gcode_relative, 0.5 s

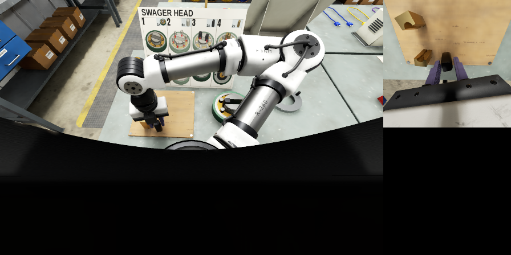R 471 133 51, 0 0 -100, 21 -98 0, 31. Base. Head 0 63. Camera 233 0 484, 45 0 -89, 0 -100 0

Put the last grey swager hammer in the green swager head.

G91 G1 X0.0 Y0.0 Z0.0 A0.0 B0.0 C0.0 S14.7
